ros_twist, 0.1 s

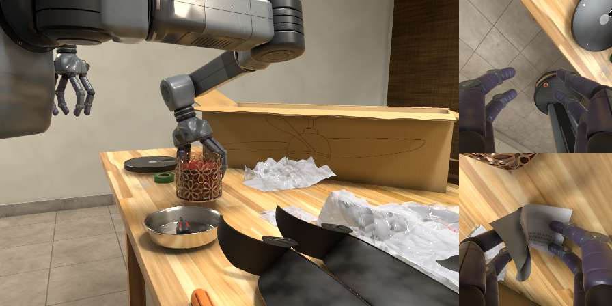R 571 -195 28, 4 -34 -94, -13 93 -34, 49, tips 22 -36 175, 22 32 175, -22 32 175, -22 -33 175. L 560 290 210, 0 0 -100, 0 -100 0, 69, tips 22 44 176, 22 -44 176, -22 -44 176, -22 44 176. Camera -379 -660 296, 91 38 -18, 39 -92 0

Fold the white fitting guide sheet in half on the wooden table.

right_twist: {linear: {x: -0.002, y: 0.010, z: 0.000}, angular: {x: -0.16, y: 0.03, z: 0.00}}
right_gripper: {position: 0.045}
right_thumb: {thumb_x: 0.000, thumb_y: 0.020, thumb_z: 0.003}
right_index: {index_x: 0.000, index_y: 0.000, index_z: 0.000}
right_middle: {middle_x: 0.000, middle_y: 0.000, middle_z: 0.000}
right_ring: {ring_x: 0.000, ring_y: 0.000, ring_z: 0.000}
left_twist: {linear: {x: 0.000, y: 0.000, z: 0.000}, angular: {x: 0.00, y: 0.00, z: 0.00}}
left_gripper: {position: 0.070}
left_thumb: {thumb_x: 0.000, thumb_y: 0.000, thumb_z: 0.000}
left_index: {index_x: 0.000, index_y: 0.000, index_z: 0.000}
left_middle: {middle_x: 0.000, middle_y: 0.000, middle_z: 0.000}
left_ring: {ring_x: 0.000, ring_y: 0.000, ring_z: 0.000}
